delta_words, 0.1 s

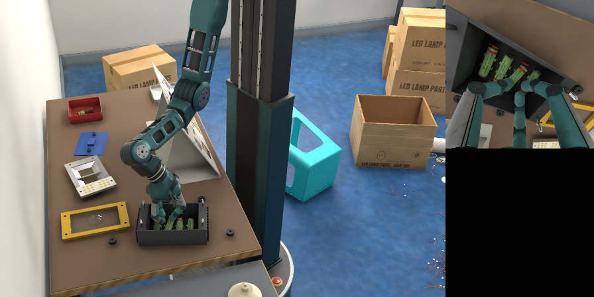R -170 1057 1121, -2 100 -2, -100 -3 -2, 15, tips 0 -21 151, 10 6 150, -13 7 150. Base. Camera 1117, 0 58 81, 100 0 0

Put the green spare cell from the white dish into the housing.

R left 1 down 9 near 3 tipaway 1 open 12t500498501i509506503m493504502 B500500500
